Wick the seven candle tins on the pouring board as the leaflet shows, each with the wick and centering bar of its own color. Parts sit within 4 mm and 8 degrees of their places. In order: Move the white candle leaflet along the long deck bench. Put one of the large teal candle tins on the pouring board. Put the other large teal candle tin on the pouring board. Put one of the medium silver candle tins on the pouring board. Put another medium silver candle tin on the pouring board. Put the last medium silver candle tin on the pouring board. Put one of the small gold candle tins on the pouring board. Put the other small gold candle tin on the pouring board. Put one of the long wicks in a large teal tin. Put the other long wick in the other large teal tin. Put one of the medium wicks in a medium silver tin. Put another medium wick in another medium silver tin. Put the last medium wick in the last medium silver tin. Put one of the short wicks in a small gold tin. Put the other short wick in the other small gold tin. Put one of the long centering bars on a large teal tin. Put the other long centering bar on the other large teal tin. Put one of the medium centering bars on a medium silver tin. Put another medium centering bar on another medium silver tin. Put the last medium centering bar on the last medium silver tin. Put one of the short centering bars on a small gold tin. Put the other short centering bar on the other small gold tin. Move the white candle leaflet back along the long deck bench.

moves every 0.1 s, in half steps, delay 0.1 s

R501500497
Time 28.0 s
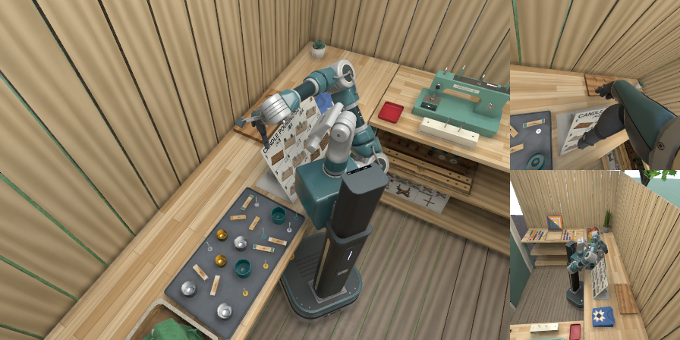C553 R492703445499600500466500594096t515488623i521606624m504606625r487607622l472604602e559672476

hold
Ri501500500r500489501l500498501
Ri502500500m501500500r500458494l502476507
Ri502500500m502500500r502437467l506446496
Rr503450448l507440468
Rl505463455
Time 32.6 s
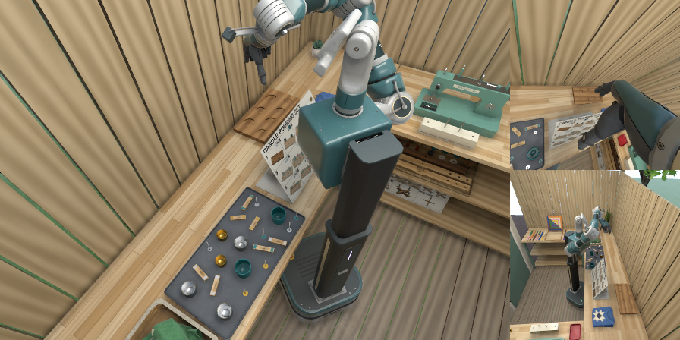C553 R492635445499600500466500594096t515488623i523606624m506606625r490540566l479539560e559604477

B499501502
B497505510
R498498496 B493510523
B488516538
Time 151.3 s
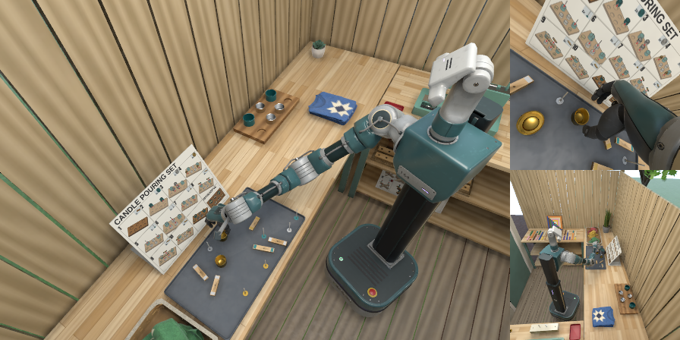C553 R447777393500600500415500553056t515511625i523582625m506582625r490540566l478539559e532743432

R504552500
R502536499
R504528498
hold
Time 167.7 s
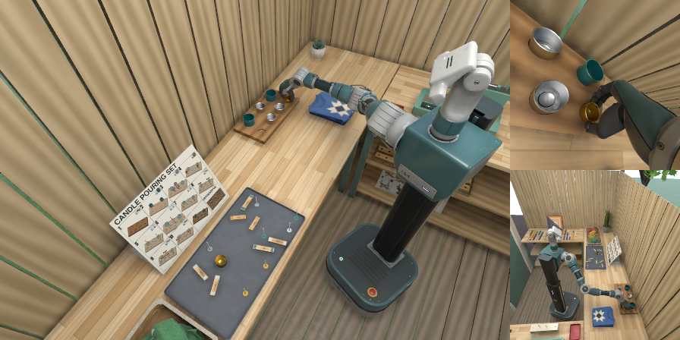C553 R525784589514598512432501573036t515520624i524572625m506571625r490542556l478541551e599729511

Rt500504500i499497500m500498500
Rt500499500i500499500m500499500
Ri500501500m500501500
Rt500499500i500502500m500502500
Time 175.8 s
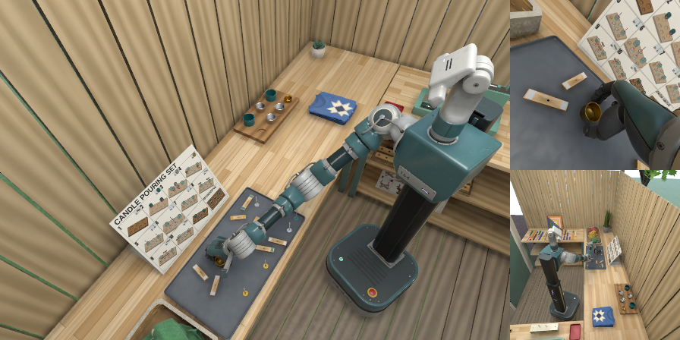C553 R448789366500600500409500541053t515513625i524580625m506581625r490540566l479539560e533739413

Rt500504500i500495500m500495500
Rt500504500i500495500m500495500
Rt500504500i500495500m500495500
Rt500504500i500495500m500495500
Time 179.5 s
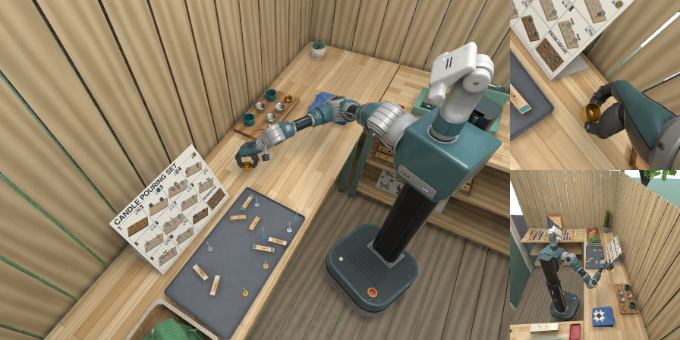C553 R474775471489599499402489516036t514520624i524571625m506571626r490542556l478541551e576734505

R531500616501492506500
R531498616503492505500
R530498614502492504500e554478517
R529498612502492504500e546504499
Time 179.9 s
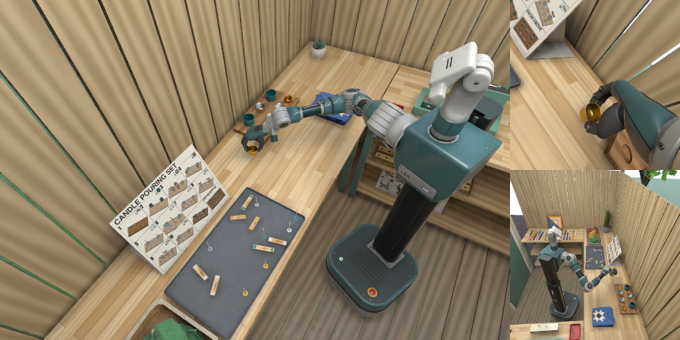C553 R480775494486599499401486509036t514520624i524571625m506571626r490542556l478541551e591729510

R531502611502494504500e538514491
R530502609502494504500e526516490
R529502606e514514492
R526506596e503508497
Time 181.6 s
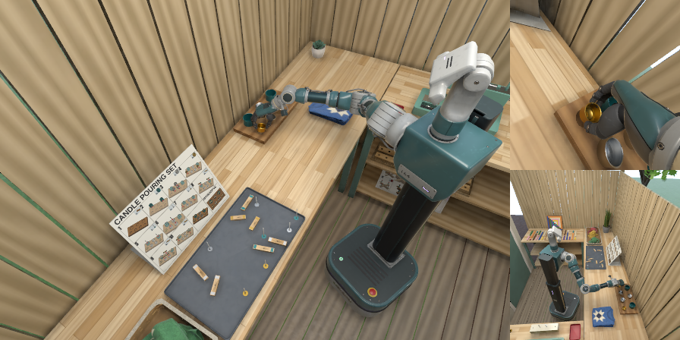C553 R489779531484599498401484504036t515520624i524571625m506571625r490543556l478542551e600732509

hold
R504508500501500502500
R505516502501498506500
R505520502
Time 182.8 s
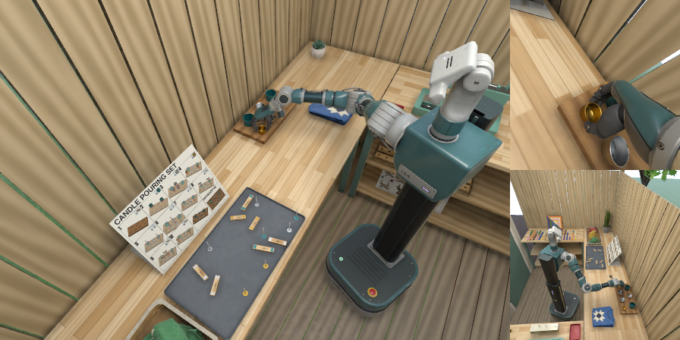C553 R489784532496600497400496504036t515520624i524571625m506571626r490543556l478542551e596730510

hold
hold
hold
hold
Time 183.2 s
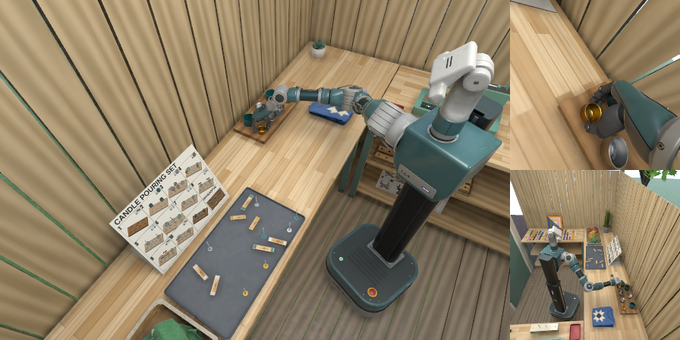C553 R489784532502600497400502503036t515520624i524571625m506571626r490543556l478542551e591727512

Rt500505499i500498499m500497499
Rt501500500i500499500m500499500
Rt500499500i500501500m500501500
Rt500499500i500502500m500502500
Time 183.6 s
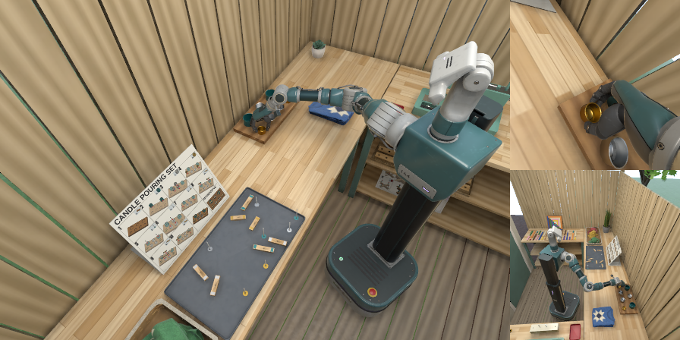C553 R489784532502600497400502503038t515519624i525572625m506571626r490543556l478542551e591727512

Rt500498500i500503500m500503500
Rt500497500i500503500m500503500
Rt500494500i500507500m500508500r500498503l501498502
Rt500496500i499506500r500497504l500499503
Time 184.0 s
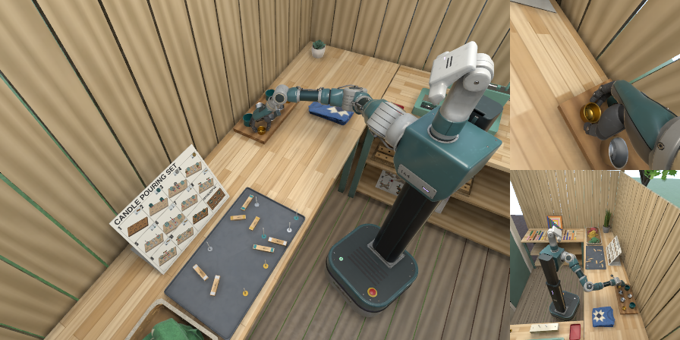C553 R488784532502600497400502503044t515516624i525575625m506575626r490543556l478542551e591727512

Rr500497504l501498505
Rr500499505l500499504
Rr500500504
Rr500501503l500500502
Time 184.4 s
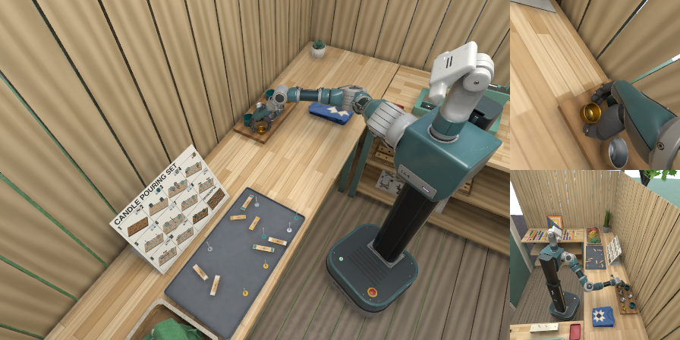C553 R488784532502600497400502503053t515513624i524580625m506581626r490540562l478540556e591727512

R500488496r500500502l500500502
R502468495r500500502
R500446487501500502500e503492505
R498432477503500503500l501500501e504504500
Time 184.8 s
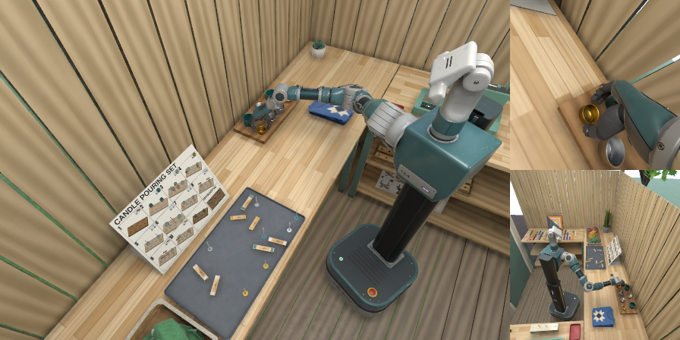C553 R489781532502600497400502504053t515513624i524580625m506581626r490540565l478540558e592727512

R497436469503500503500e502504499
R495454469l500499501e497500499
R497476479503500501500
hold
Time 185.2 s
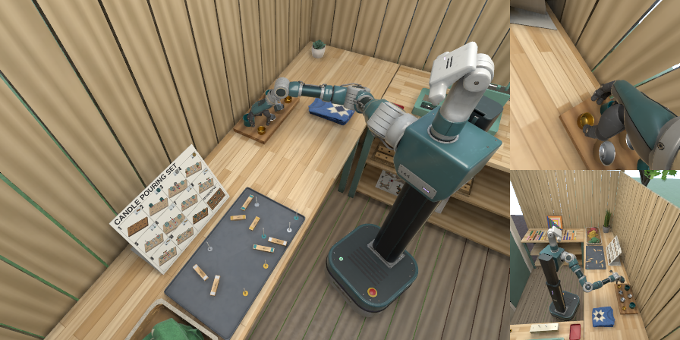C553 R488770526500600499400500503053t515513624i524580625m506581626r490540566l479539560e594727512

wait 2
Rl501500500
hold
Rt500497501i499504501m500495498
R501498497t500490501i497512501m499478488
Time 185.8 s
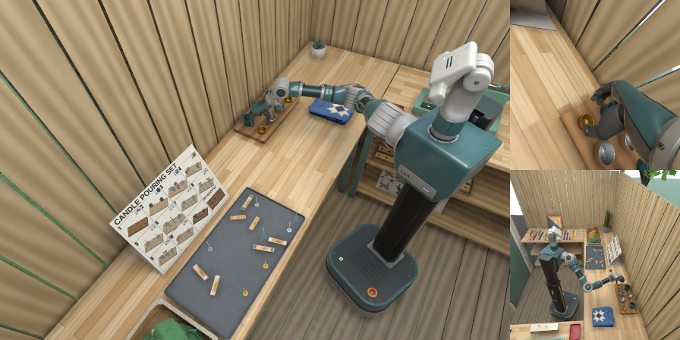C553 R488769526500600500400500504053t515513624i524580625m506581626r490540566l479539560e594726512

Rt500482500i495519500m499466469
Rt500480498i494517498m500471460
Rt500485497i494513497m501485467
Rt500492498m501497481
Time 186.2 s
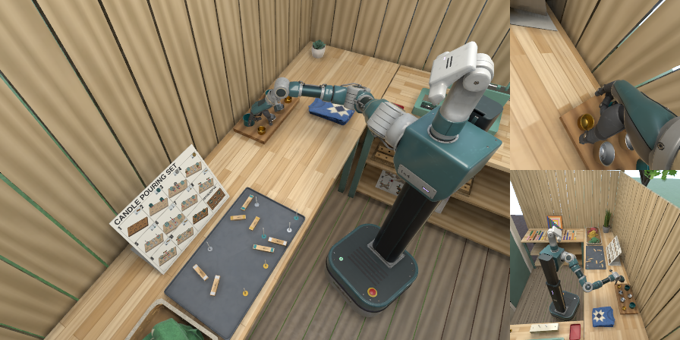C553 R488769526500600500400500503065t515493624i518601625m506545588r490540566l479539560e594726512

Rm500500491
hold
Rm500500498
R502498490t500510502i500496502
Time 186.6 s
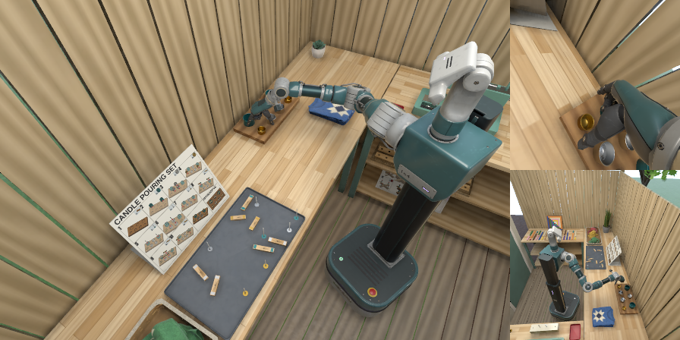C553 R488769526500600500400500503073t515487623i515606623m506544575r490540566l479539560e594726512

R508498470t500516502i500490502
R518498443500494500500t500515499i500489502e516518491
R525498416500486500500t500511494i500490500e519536480
R528496399500478500500t500510487e522534481
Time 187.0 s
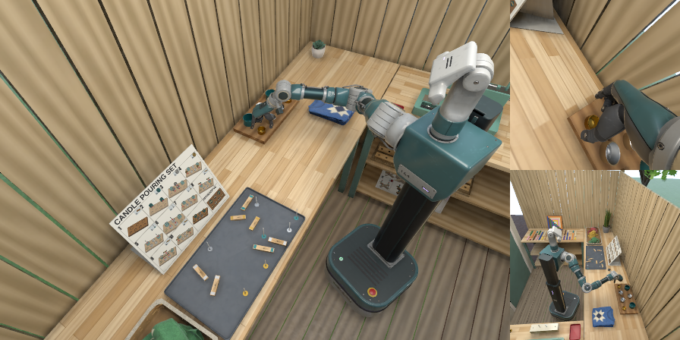C553 R490769519500600500400500501050t515504624i515593627m506544574r490540566l479539560e596728511

R531496391500470500500t501510484i500498497
R533496390499466498500t501510488i500495490
R533498390497464499500t502512494i501489483
R531496391498464501500t501510498i501490484
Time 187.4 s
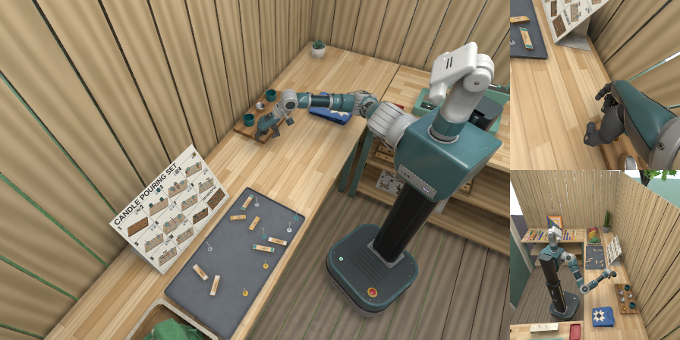C553 R496768497500600501402500481032t516517607i515585620m506544574r490540566l479539560e601733509

R533498390498464501500t501512499i501490491
R533498390500464500500t500508500i501490498
R533498390499464498500t500504500i501488500
R531496391499464498500i501489500
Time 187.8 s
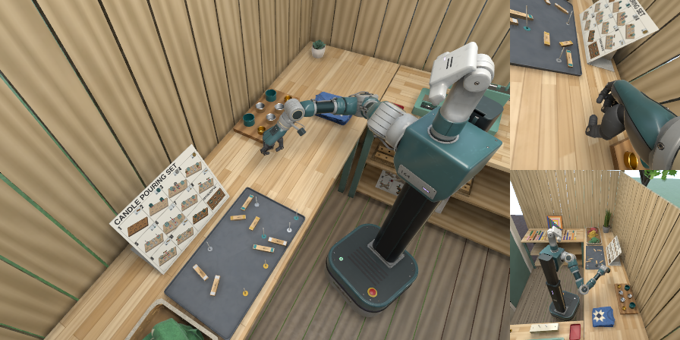C553 R503768475499600500410500457013t517530606i517570608m506544574r490540566l479539560e603733508

R531496391497464499500t501503500i501495500e478492506
R533496390498464501500t500499500e472492506
R533496390498466501500t500498499i501496499m500500499r500500499l500500499
R532496388500466500500t500499500i500498500m500500501r500500501l500501500
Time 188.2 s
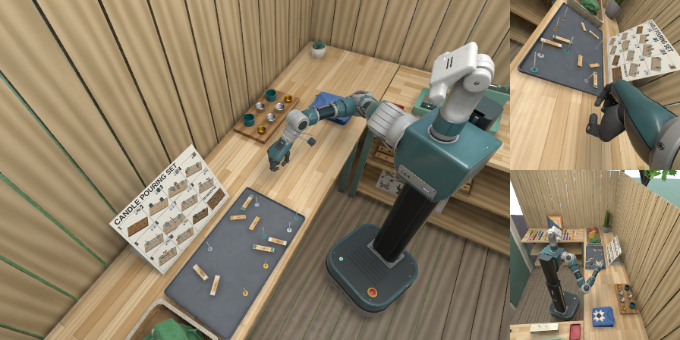C553 R510768454500600500424500435008t517531607i518564608m506544574r490540566l479539560e600732509

R531496389500464500500i500499500m500500501r500500501l500501500
R533498390500466500500t500504499i500498499m500500499r500500499l500500499
R533498390497472499500t500503500i500499500m500500499r499500500l500499500
R533498395497480499500t500502499i500498499r500500499
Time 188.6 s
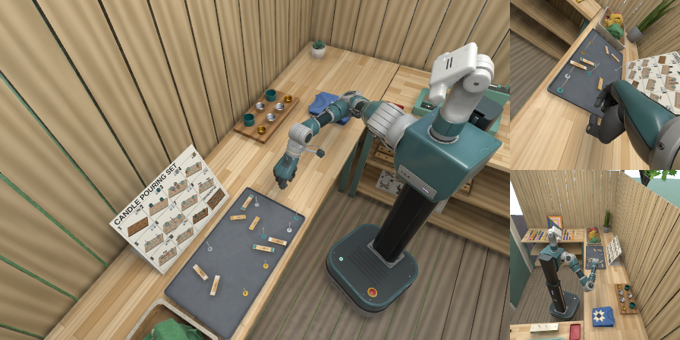C553 R516767432500600501441500419005t517532606i518561607m506543574r490540565l479539559e589732509

R530500403498488501500t500500501i500501501m500500501r500500501l500500501
R525506420
R516512444
R510514469
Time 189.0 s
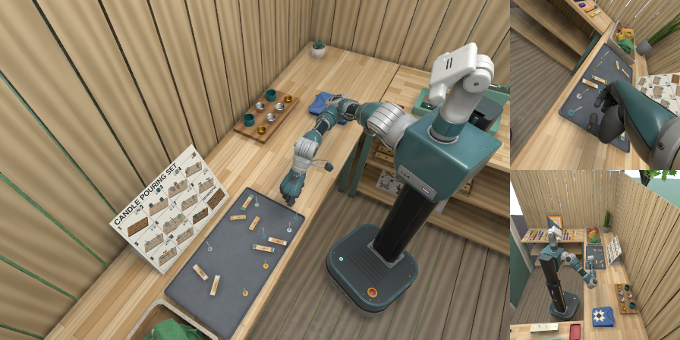C553 R522768414499600500447500415005t517533607i518561608m506543574r490540566l479539560e575733506

R505510487
hold
hold
hold
hold
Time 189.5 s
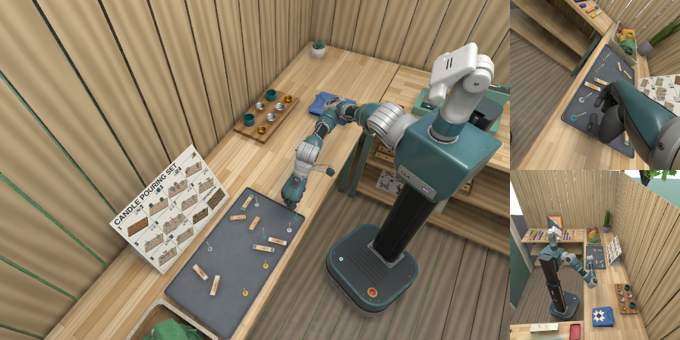C553 R522770411499600500447499415005t517533607i518561608m506543574r490540566l478539560e573735504

hold
R503500501
hold
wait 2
R505518496
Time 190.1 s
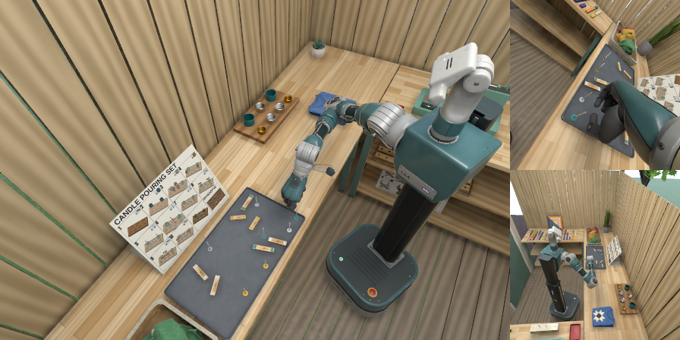C553 R522770412499600500447499415005t517533607i518561608m506543574r490540566l478539560e574734504

R506536493
R506548493
R503544497
R504538498
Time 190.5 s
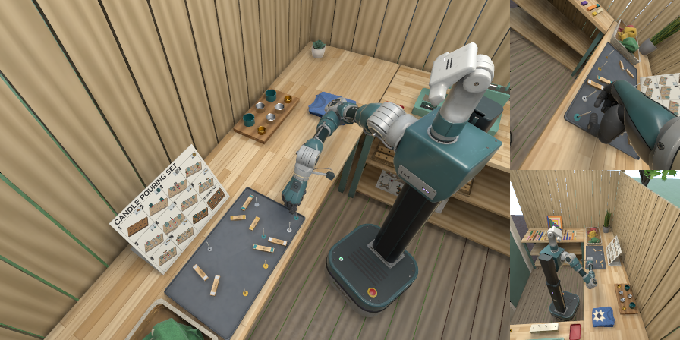C553 R523776411500600500447500415005t517533607i518561608m506543574r490540566l478539560e575737503

R504528498
R502516499500500500500
R502504499
hold
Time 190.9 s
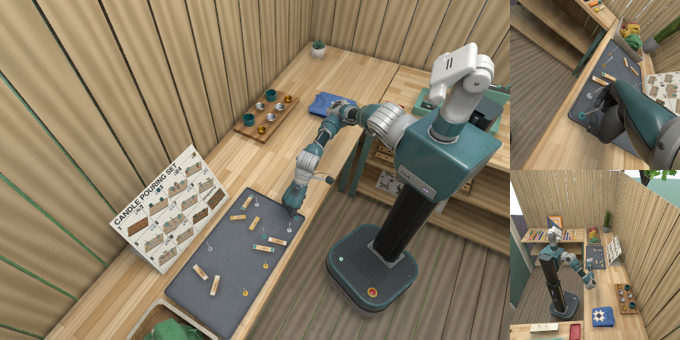C553 R523782411500600500447500415005t517533607i518561608m506543574r490540566l478539560e577739502

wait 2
Rt500505500i500495500
hold
Ri500494500
Ri501494499
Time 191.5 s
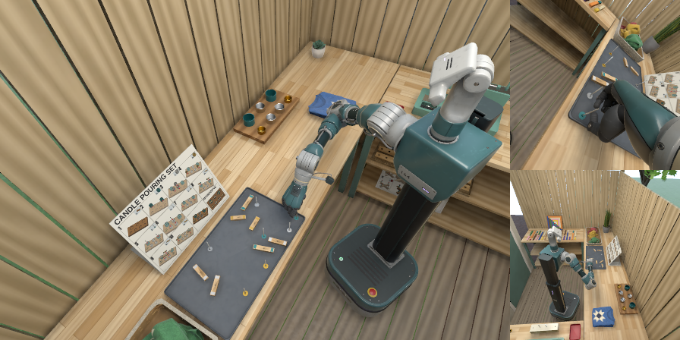C553 R523782411500600500447500415000t517536607i518558608m506543574r490540566l478539560e578739502

Ri501494499
Rt500501499
Rt500499499i500499499
Rm500500499r500500498l500500499
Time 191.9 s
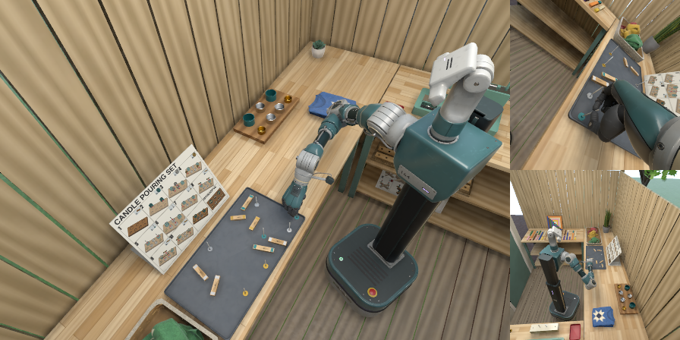C553 R523782411500600500447500415000t517537607i519552608m506543574r490540566l478539560e578739502

R502492499t500501499i500498499m500500498l500500498
R502476499
R500460500m500500498r500501499
R499448498i500499500r500501499l501500499
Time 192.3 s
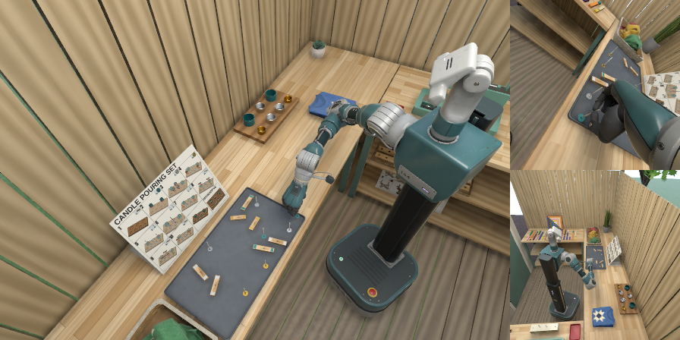C553 R523780411500600500447500415000t517537606i519552608m506543572r490540565l478539558e577738503

R501454497
hold
R502494499
R502500499
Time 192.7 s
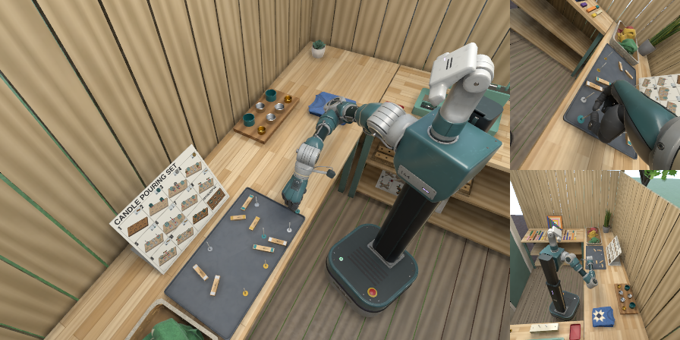C553 R523772411500600500447500415000t517537606i519552608m506543571r490541564l479539557e574735504

hold
R501500502
R494498520
R486496546500504500500
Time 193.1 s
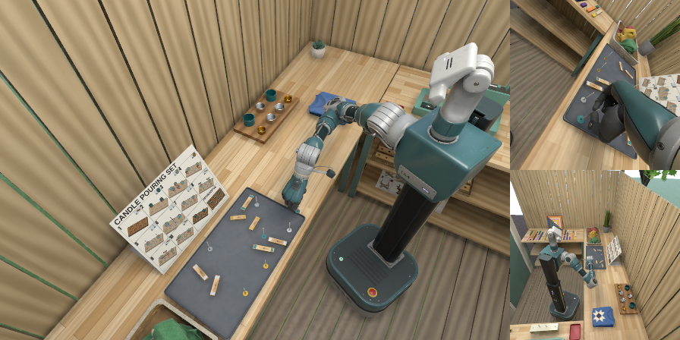C553 R523772411500600500447500415000t517537606i519552608m506543571r490541564l479539557e574735504

R475492575500512500500
R467492596501520502500
R464492604501530502500
R465492602501536502500
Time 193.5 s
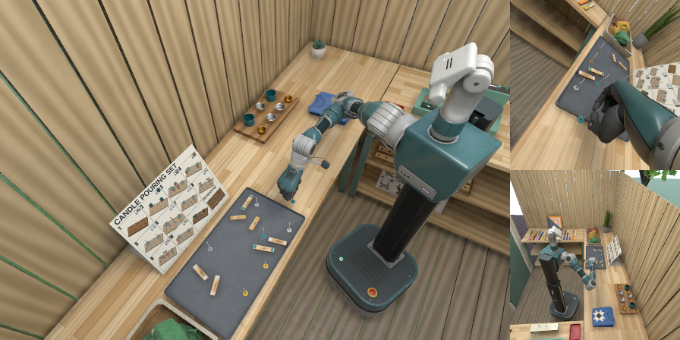C553 R518771425500600499441499419000t517537606i519552608m506543571r490541564l479539557e583731509

R466492599499540503500
R465492597500540504500
R465494597502540504500
R465494597502540504500
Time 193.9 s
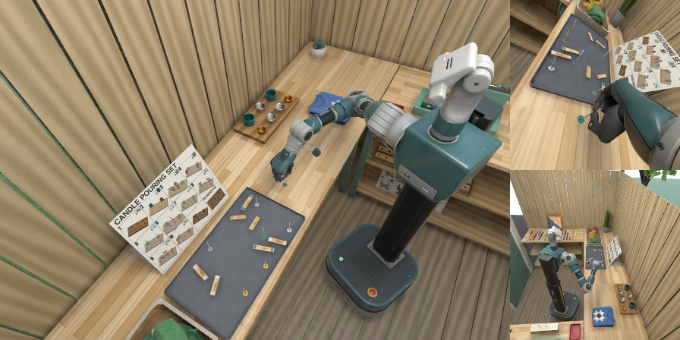C553 R511769445497600498422497438000t517537606i519552608m506543571r490541564l479539557e597732509

R465492597501540502500
R465492595499540503500
R465492595502540504500
R467494596502540504500
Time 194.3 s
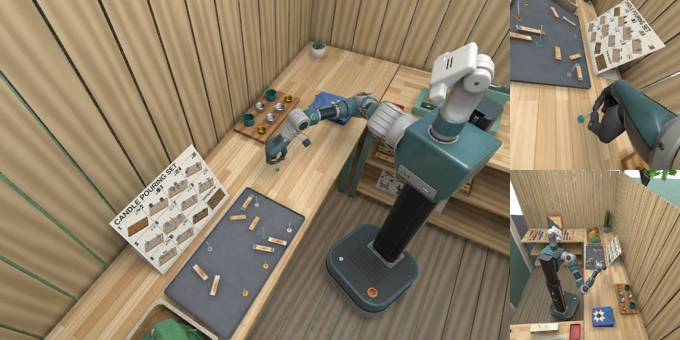C553 R503768465495600499408495462000t517537606i519552608m506543571r490541564l479539557e603734508

R466492595502540504500
R466492595499540503500
R465492595499540503500
R465492595500540504500
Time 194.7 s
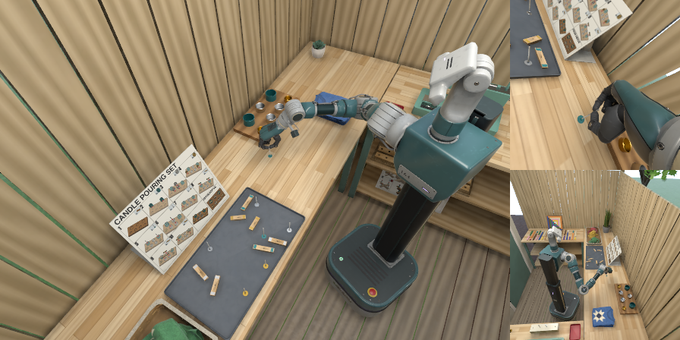C553 R496766485493600500401493489000t517537606i519552608m506543571r490541564l479539557e603736506

R465492595502540504500
R466492595502540504500
R465492595501540502500e464496503
R465492595501540502500e460492503
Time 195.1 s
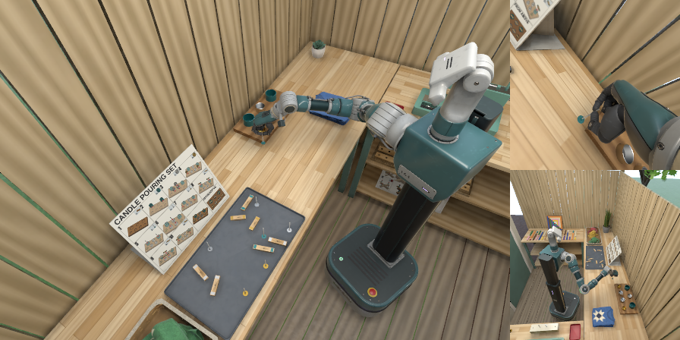C553 R489765505491600501402491517000t517537606i519552608m506543571r490541564l479539557e598737506

R464490598502540504500e455492503
R464490598502538504500e453492502
R463490601502532504500e448484506
R462490603501524502500
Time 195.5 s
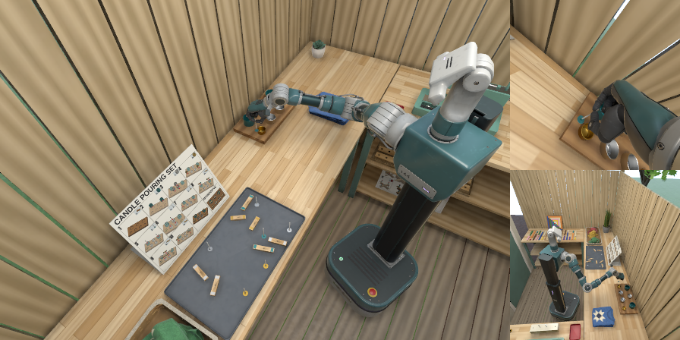C553 R481763525490599503410490543000t517537606i519552608m506543571r490541564l479539557e590736506

R465494597501514502500
R469498585
R479506560
R485512535503500501500
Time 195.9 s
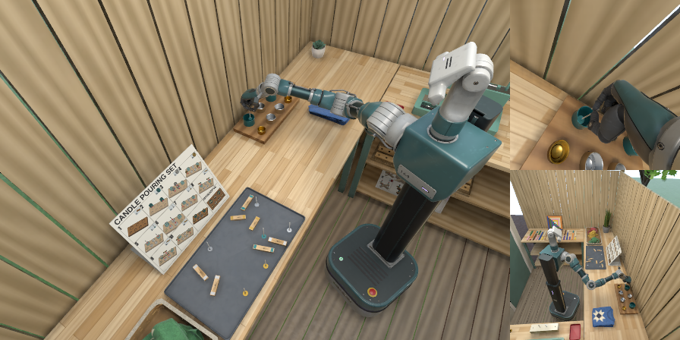C553 R474762545490599504416489553000t517537606i519552608m506543571r490541564l479539557e580731508

R495510513
hold
hold
hold
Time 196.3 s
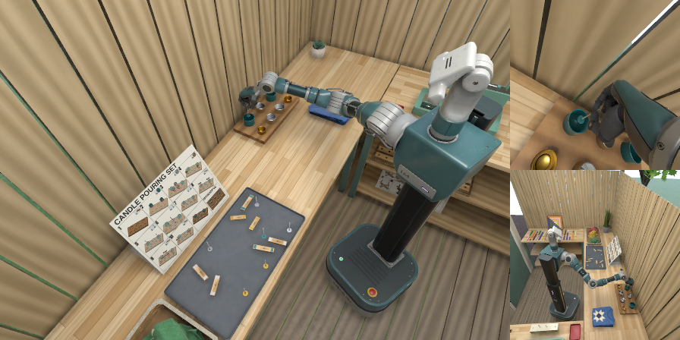C553 R472764551490599505416489553000t517537606i519552608m506543571r490541564l479539557e577729508

hold
hold
R500498496
hold
hold
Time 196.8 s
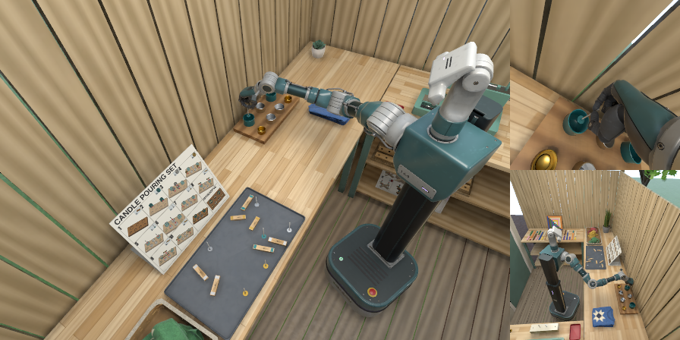C553 R472764550489599505416488553000t517537606i519552608m506543571r490541564l479539557e577730508

hold
R502510499
R503524501
R503542501
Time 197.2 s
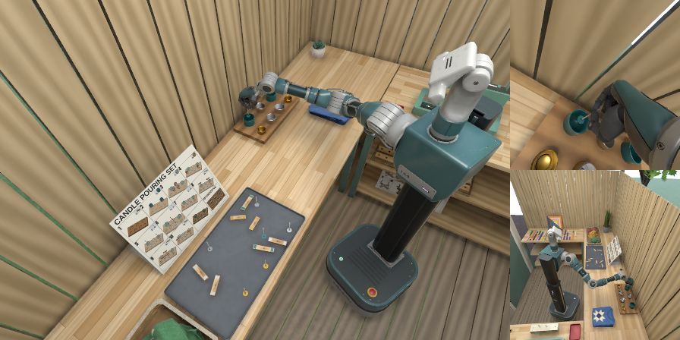C553 R472764550489599505416488553000t517537606i519552608m506543571r490541564l479539557e577730508

R502548499
R502546499
R502536499
R501524497
